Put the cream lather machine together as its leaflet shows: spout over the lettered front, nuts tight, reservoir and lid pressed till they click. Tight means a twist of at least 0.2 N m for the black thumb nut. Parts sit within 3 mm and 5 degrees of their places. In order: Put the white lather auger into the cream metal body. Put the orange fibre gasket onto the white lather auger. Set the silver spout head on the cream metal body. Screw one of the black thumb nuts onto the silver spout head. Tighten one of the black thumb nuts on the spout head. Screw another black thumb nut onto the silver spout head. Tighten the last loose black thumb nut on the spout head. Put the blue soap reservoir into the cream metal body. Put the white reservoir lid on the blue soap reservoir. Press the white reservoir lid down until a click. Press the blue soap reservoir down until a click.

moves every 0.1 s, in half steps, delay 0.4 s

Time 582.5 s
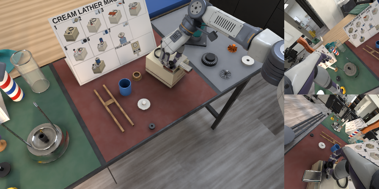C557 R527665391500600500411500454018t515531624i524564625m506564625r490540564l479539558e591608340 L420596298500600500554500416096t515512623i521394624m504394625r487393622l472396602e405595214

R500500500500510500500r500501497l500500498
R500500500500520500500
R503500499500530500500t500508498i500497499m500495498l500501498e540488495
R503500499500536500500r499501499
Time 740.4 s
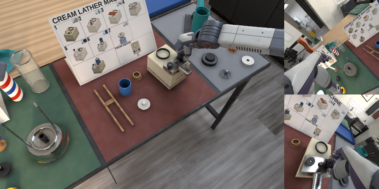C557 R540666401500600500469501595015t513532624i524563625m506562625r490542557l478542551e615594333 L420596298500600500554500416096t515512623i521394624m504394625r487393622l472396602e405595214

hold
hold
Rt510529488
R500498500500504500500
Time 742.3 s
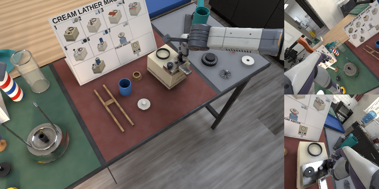C557 R540666401500600500504500600013t510533623i525561625m505561624r490543556l478542551e608593335 L420596298500600500554500416096t515512623i521394624m504394625r487393622l472396602e406595214

R496498500500512500500
R495498502500518500500
R495498502500520500500t517533484i496482493m500489495
R495498502500516500500
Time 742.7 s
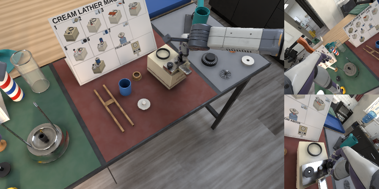C557 R540666401500600500504500600014t511532624i524562625m505560624r490543556l478542551e609593335 L420596298500600500554500416096t515512623i521394624m504394625r487393622l472396602e405595214

hold
R497498501
hold
Rt508532485
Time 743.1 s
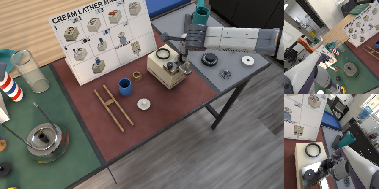C557 R540666401500600500515500599013t511532624i524562625m505559623r490543556l478542551e606593336 L420596298500600500554500416096t515512623i521394624m504394625r487393622l472396602e405595214

hold
Rt506532485
Rt503517494i499491497m501494497
Rt501500500i500500501m500499500
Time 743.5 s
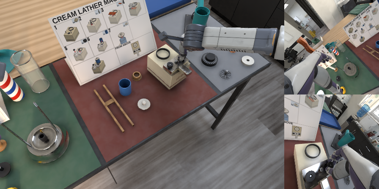C557 R540666401500600500517500598014t520532624i523562625m504560624r490543556l478542551e605593336 L420596298500600500554500416096t515512623i521394624m504394625r487393622l472396602e405595214

Rt501498500i500502500m500502500
Rt501496500i499504500m499504500
Rt500490499i500510499m500511500r500499502l500499501
Rt497488500i500513500m501514501r500497503l501497503
R500500500t496492500i500507500m502508501r500498506l500498505
Rt497498500i500501500r500499504
Rt498501500m501499500r500500503l500500502
Rr500500502l500501503
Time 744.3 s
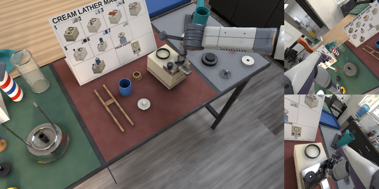C557 R539665401500600500518500598025t520527624i523567625m504566624r490542556l478541551e605593336 L420596298500600500554500416096t515512623i521394624m504394625r487393622l472396602e405595214

Rr500500502
Rr500500502l500500502
Rr500500502
R500498500r500500502l501500501
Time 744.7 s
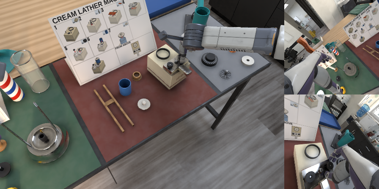C557 R539665401500600500518500598039t516520624i524573625m506574625r490540562l478539556e605593336 L420596298500600500554500416096t515512623i521394624m504394625r487393622l472396602e405595214

R500492500l501500501
R500484500
R500478500
R501474498
R500472500
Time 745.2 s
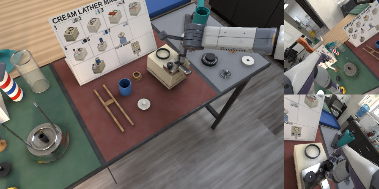C557 R539665401500600500518500598039t515520624i524573625m506574625r490540565l479540559e605593336 L420596298500600500554500416096t515512623i521394624m504394625r487393622l472396602e405595214

R500476500
R500488500
hold
hold
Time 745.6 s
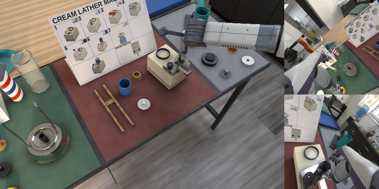C557 R540661401500600500518500598039t515520624i524573625m506574625r490540566l479539559e606592336 L420596298500600500554500416096t515512623i521394624m504394625r487393622l472396602e405595214

hold
R488496497500494500500t500494500i500507500m500506500
R475492492500486500500t500482500i500518500m500518500e493490501
R462488486500478500500
R453484482500470500500
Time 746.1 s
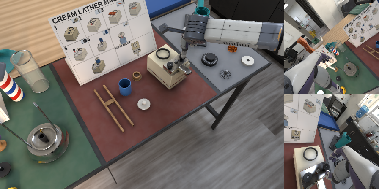C557 R540658401500600500518500598039t515520624i524573625m506574625r490540566l479539559e606591336 L420596298500600500554500416096t515512623i521394624m504394625r487393622l472396602e405595214

R449486482500468500500
R450492485500468500500
R450500483500468500500
R450504483500468500500e483498503
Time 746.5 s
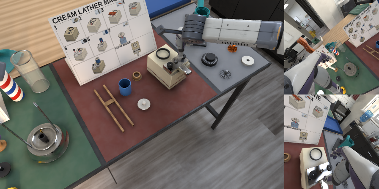C557 R534656399500600500506500600071t515504624i524590625m506590625r490540566l479539559e605589336 L420596298500600500554500416096t515512623i521394624m504394625r487393622l472396602e405595214

R455508483500470500500
R455510483499470502500
R454510485499468502500
R454512485500468500500
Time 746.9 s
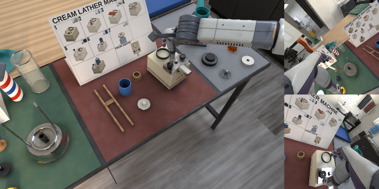C557 R522654395501600500481500598074t515502624i524591625m506591625r490540566l479539559e602589337 L420596298500600500554500416096t515512623i521394624m504394625r487393622l472396602e405595214

R456510486500468500500
R457510484500468500500e480504504
R456508486501470503500
R452508484501470503500
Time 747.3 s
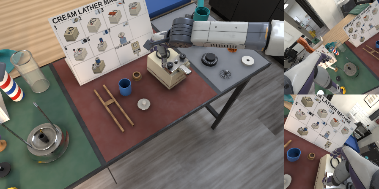C557 R512656391500600500458500591074t515502624i524591625m506591625r490540566l479539559e599590338 L420596298500600500554500416096t515512623i521394624m504394625r487393622l472396602e405595214

R452510484500468500500
R455510483500468500500
R457508484499470502500
R459512485500468500500e470512503
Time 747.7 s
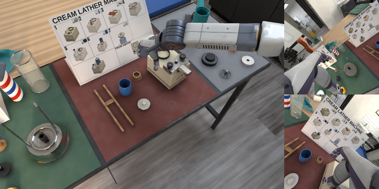C557 R504658388500600500440500580074t515502624i524591625m506591625r490540566l479539559e594592339 L420596298500600500554500416096t515512623i521394624m504394625r487393622l472396602e405595214

R457514484500468500500
R456522486500470500500
R461536488500472500500
R466552488500474500500
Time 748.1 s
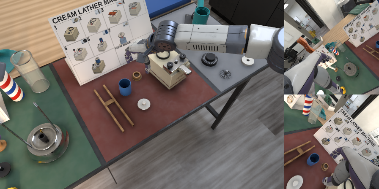C557 R493661384500600500421500562074t515502624i524591625m506591625r490540566l479539559e588595340 L420597298500600500554500416096t515512623i521394624m504394625r487393622l472396602e405595214

R473564492499480502500
R479570492499484502500e472542498
R485564495
R492554498502498501500
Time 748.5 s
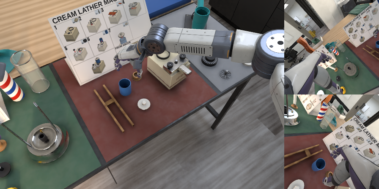C557 R485666381501600500410501544074t515502624i524591625m506592625r490540566l479539559e581600340 L420596298500600500554500416096t515512623i521394624m504394625r487393622l472396602e406595214

R497544496
R501530498
R502516501
hold
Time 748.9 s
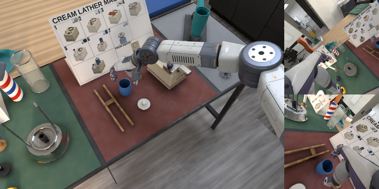C557 R479681379500600499406500533074t515502624i524591625m506592625r490540566l479539559e574609340 L420596298500600500554500416096t515512623i521394624m504394625r487393622l472396602e405595214

hold
hold
R501500498t500507500i500494500m500495500
R501500498
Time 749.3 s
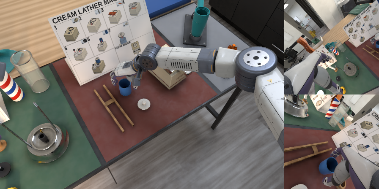C557 R480687379500600500406500533074t515502624i524591625m506592625r490540566l479539559e573613339 L420596298500600500554500416096t515512623i521394624m504394625r487393622l472396602e405595214

Rt500507500i500494500m500495500
Rt500506500i500495500m500495500
Rt500505500i500495500m500495500
Rt500504500i500495500m500495500
Rt500504500i500495500m500495500
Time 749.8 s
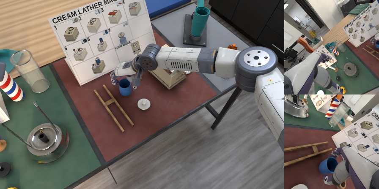C557 R480687379500600500406500533064t515508624i524586625m506587625r490540566l479539559e573613339 L420596298500600500554500416096t515512623i521394624m504394625r487393622l472396602e405595214

Rt499504500i500495500m500495500
Rt499504500i500495500m500495500
Rt500499500i500501500m500495500
Ri500501500m500495500
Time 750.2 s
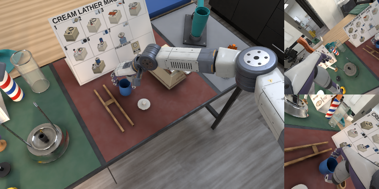C557 R480687379500600500406500533054t516513624i524580625m506582625r490540566l479539559e573613339 L420596298500600500554500416096t515512623i521394624m504394625r487393622l472396602e405595214

Rt501511499i499494499m500496499
Rt502527495i499487498m500491497r500500497l500500498
Rt503538490i499482497m500485495
Rr500500497l501500497
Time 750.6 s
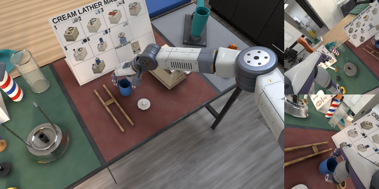C557 R480687379500600500406500533049t515514624i524578625m506576625r490540566l479539559e573613339 L420596298500600500554500416096t515512623i521394624m504394625r487393622l472396602e405595214

Rt503536490i498480496m500482495r500500497
R500492500t503536489m499482494l501500498
R501478498r500500497l500500498
R504458500
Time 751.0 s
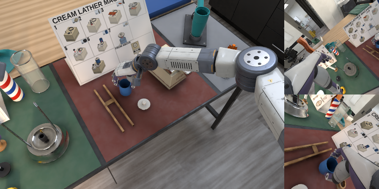C557 R480687379500600500406500533044t515517624i524576625m506576625r490540563l479540557e573613339 L420596298500600500554500416096t515512623i521394624m504394625r487393622l472396602e405595214

R509440504r500501497l500500498
R512430508e516462503 Le500502500
R515428514r500501498l500501498
R522430519
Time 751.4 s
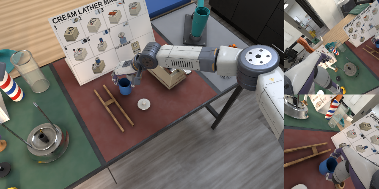C557 R480683379500600500406500533044t515517624i524576625m506575625r490540560l479540555e574612339 L420597298500600500554500416096t515512623i521394624m504394625r487393622l472396602e405595214

R525436521
R532444526r499501499l500501499
R540454532
R548466538e525486499
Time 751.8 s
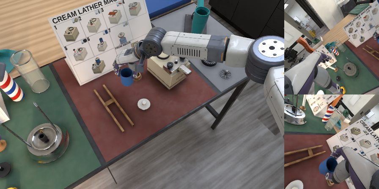C557 R483669381500600500406500533044t515517624i524576625m506575625r490541558l479540553e578605340 L420596298500600500554500416096t515512623i521394624m504394625r487393622l472396602e405595214

R555476544t502536489m500483495r500502499
R559480548
R558484545
R558488545
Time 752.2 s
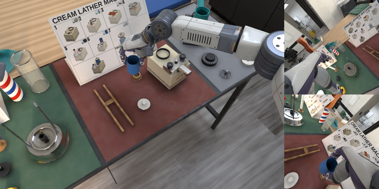C557 R490657387500600500406500533044t515517624i524576625m506575625r490542557l478541552e583601340 L420596298500600500554500416096t515512623i521394624m504394625r487393622l472396602e405595214

R559492544
R561500544e513502500
R560506542
R553510537
